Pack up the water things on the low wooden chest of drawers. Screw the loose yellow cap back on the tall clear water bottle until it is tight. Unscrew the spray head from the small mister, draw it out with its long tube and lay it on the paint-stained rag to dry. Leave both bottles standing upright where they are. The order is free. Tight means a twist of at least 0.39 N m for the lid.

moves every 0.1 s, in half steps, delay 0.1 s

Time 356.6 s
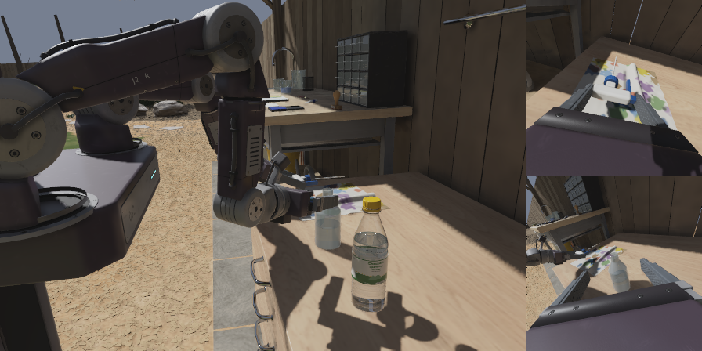C517 R522571442553527581584500445110e484490385 L526600546587545521524500403089e451513504

hold
L502498496
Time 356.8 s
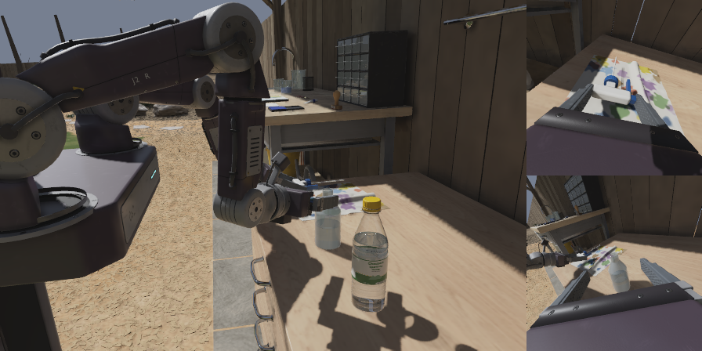C517 R522571442553526581584500445110e484490385 L526601545587545522524500403089e451514504

hold
hold
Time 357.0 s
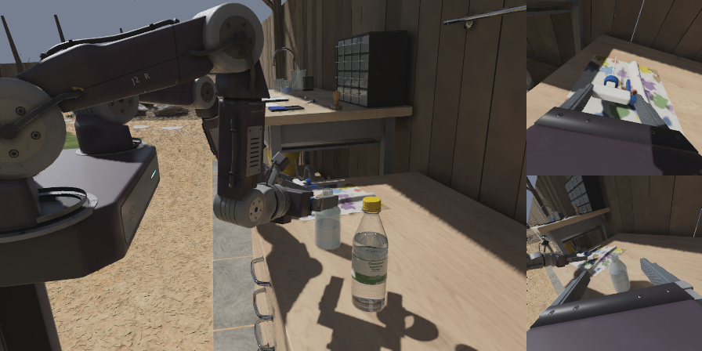C517 R522571442553526581584500445110e484490385 L526601545587545522524500403089e451514504

hold
L500496498
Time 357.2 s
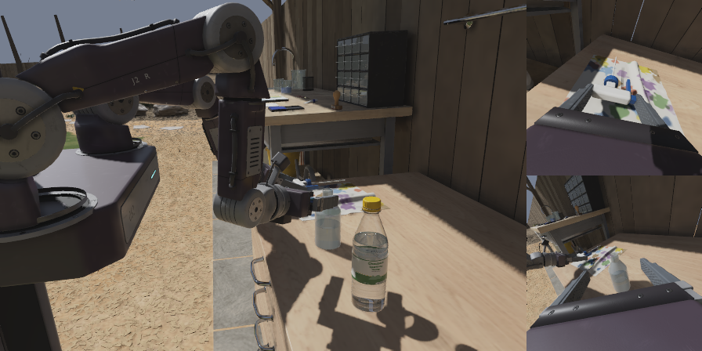C517 R522571442553526581584500445110e484490385 L526601545587545521524500403089e451514503

hold
L500496498
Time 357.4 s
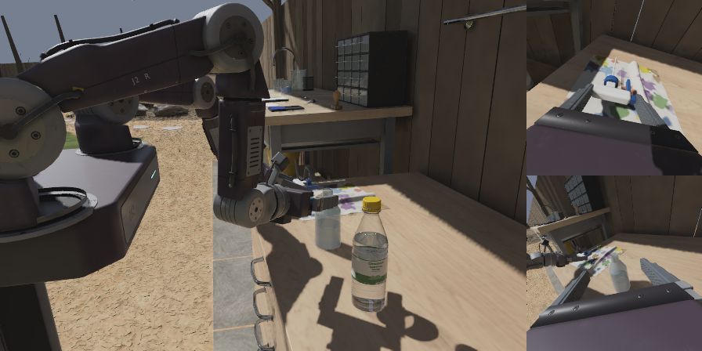C517 R522571442553526581584500445110e484490385 L527601545587545521524500403089e451514503

hold
hold
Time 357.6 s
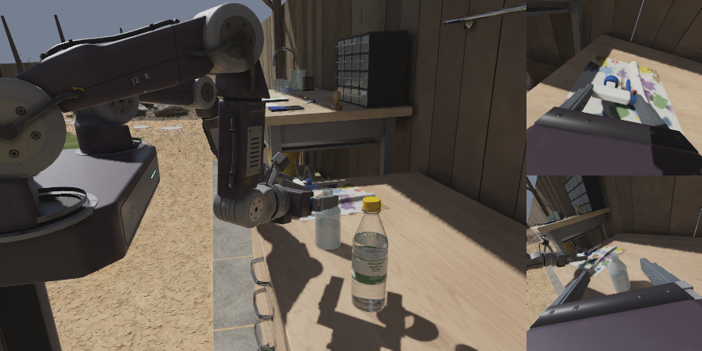C517 R522571442553526581584500445110e484490385 L527601545587545521524500403089e451514503

L500510498
L502522498
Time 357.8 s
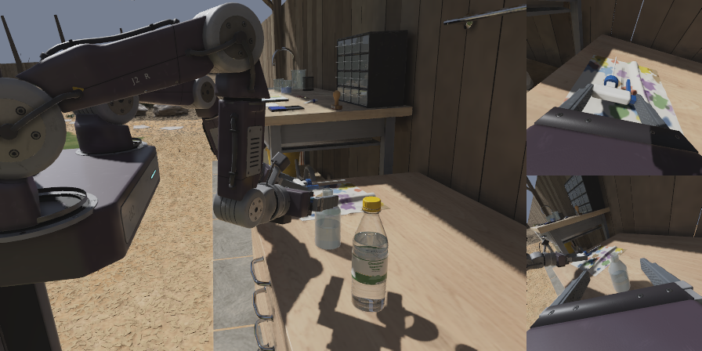C517 R522571442553526581584500445110e484490385 L527602545587545521524500403089e451515503

L500530498
L498528498
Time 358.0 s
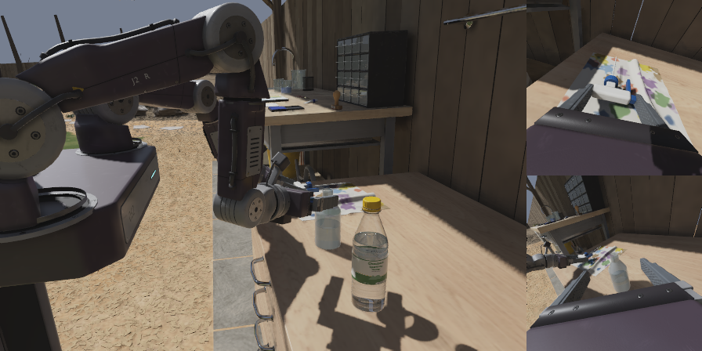C517 R522571442553526581584500445110e484490385 L527605545587545521523500403089e451519503

L496520498
L498510498500498500521
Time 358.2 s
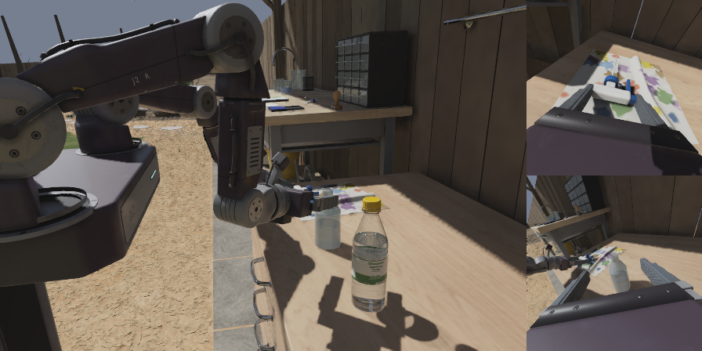C517 R522571442553526581584500445110e484490385 L527608545587545521524500403089e451522503

hold
L500498498500500500500
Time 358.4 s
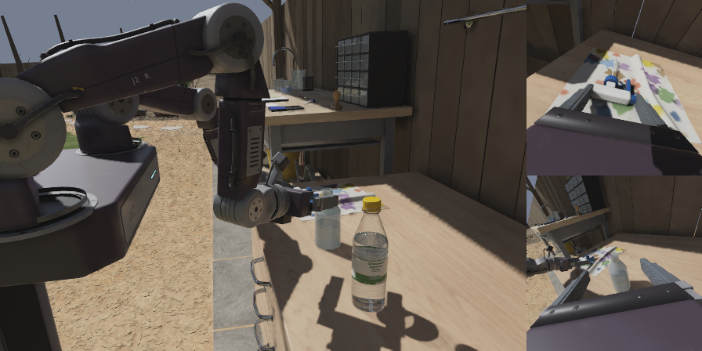C517 R522571442553526581584500445110e484490385 L527608545587545522524500403107e451522503

hold
L496494498
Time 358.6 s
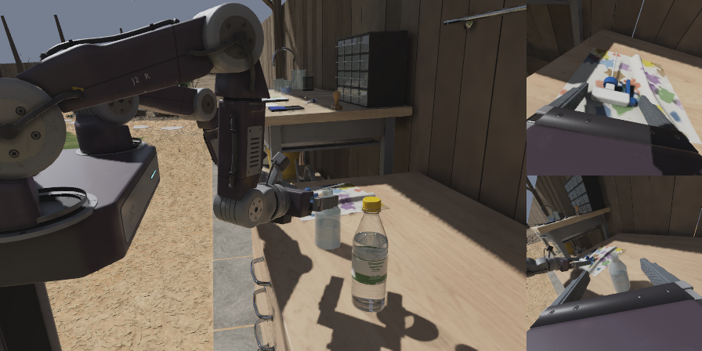C517 R522571442553526581584500445110e484490385 L527608545587545521524500403110e451522503

L479482494
L463462490
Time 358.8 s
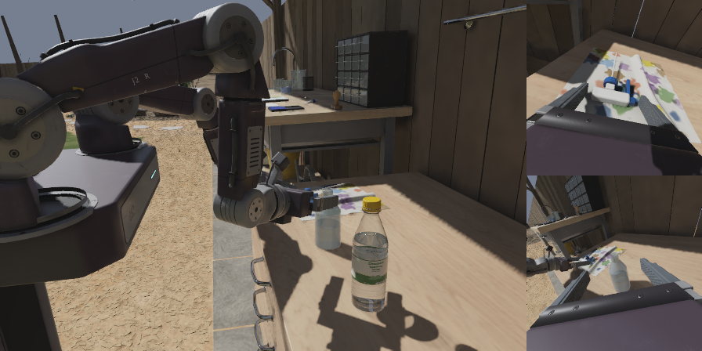C517 R522572442553526581584500445110e484490385 L525607545587545522524500403110e450520503

L450436486
L448414482
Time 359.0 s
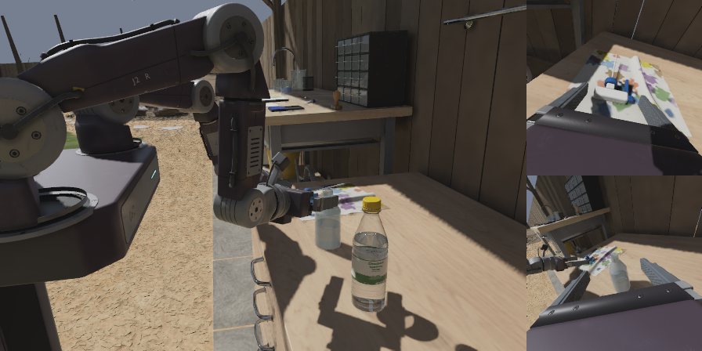C517 R522572442553526581584500445110e485490385 L520601544587545522524500403110e448512505

L454398485
L465394490
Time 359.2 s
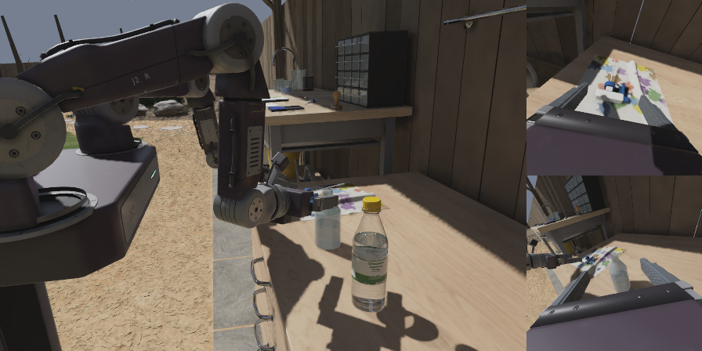C517 R522571442553526581584500445110e485490385 L515591542586545522525500403110e445501506

L473408493
L481430494
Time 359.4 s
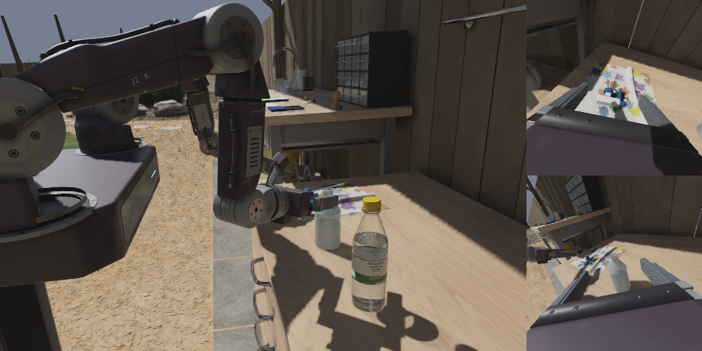C517 R522571442553526581584500445110e485490385 L512581541586545522525500403110e443491504

L489462495
L498486498
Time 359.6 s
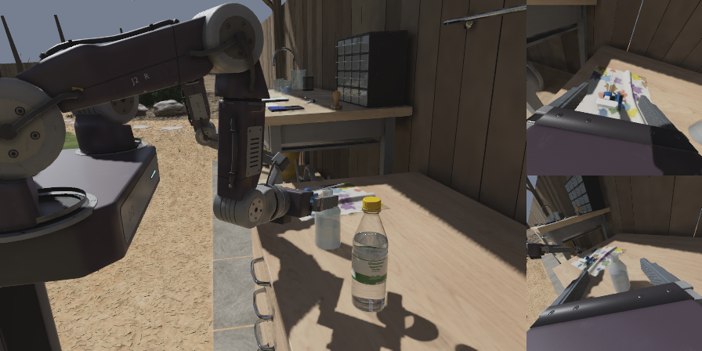C517 R522571442553526581584500445110e485490385 L511576541586545522524500403110e442487503

hold
hold
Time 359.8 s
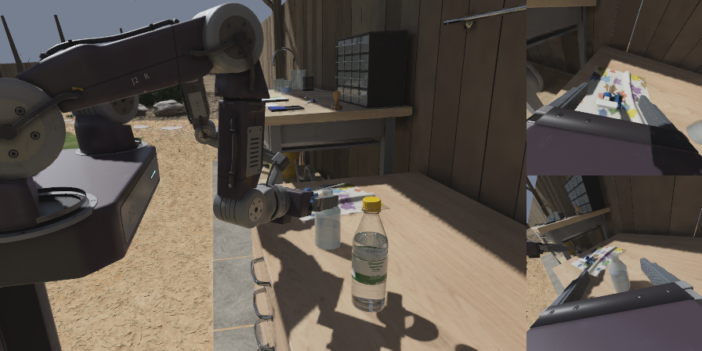C517 R522571442553526581584500445110e485490385 L511576541587545522524500403110e442487503

L498496496
hold
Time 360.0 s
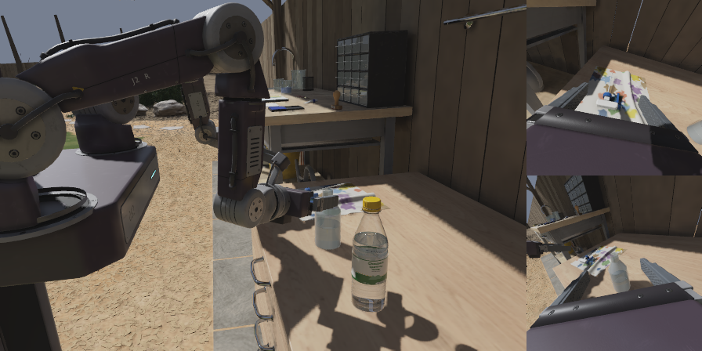C517 R522571442553526581584500445110e485490385 L511576541587545521524500403110e441487503

hold
hold
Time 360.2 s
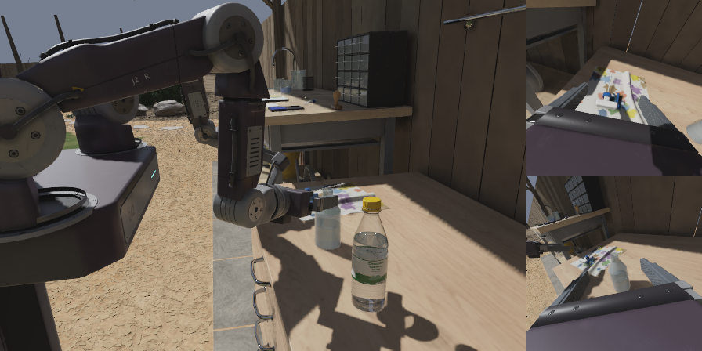C517 R522571442553526581584500445110e485490385 L511576541587545521524500403110e441487503

hold
hold
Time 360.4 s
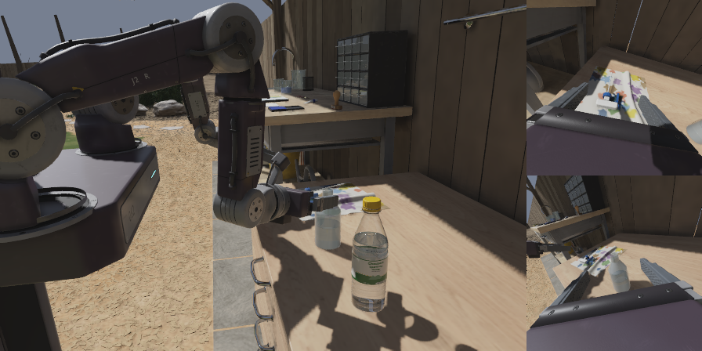C517 R522571442553526581584500445110e485490385 L511576541587545521524500403110e441487503

hold
hold
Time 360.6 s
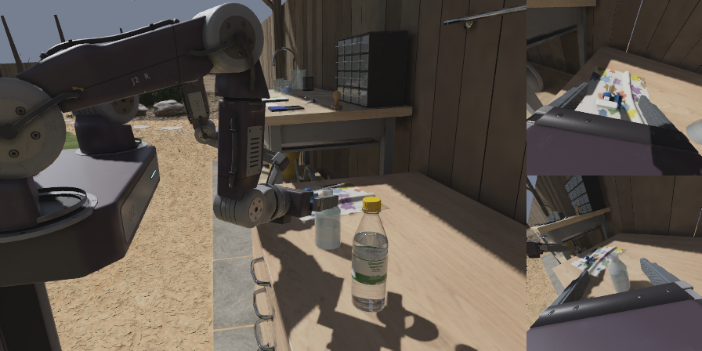C517 R522571442553526581584500445110e485490385 L511576541587545521524500403110e441487503

hold
hold
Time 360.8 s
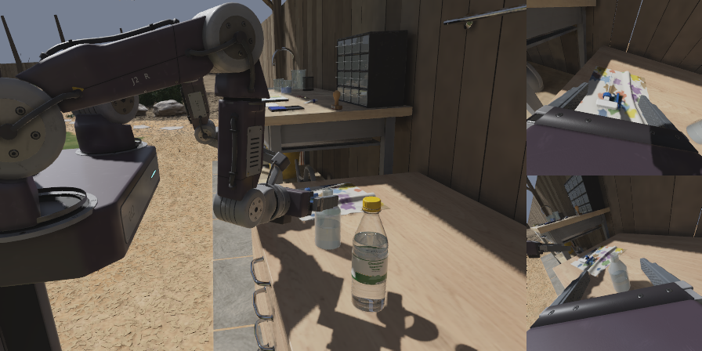C517 R522571442553526581584500445110e485490385 L511576541587545521524500403110e441487503

hold
hold
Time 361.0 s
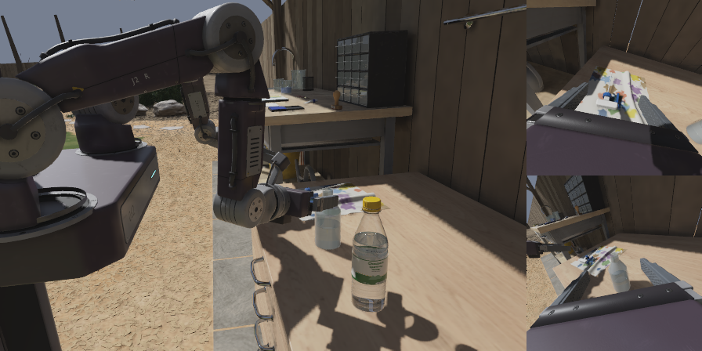C517 R522571442553526581584500445110e485490385 L511576541587545521524500403110e441487503

done
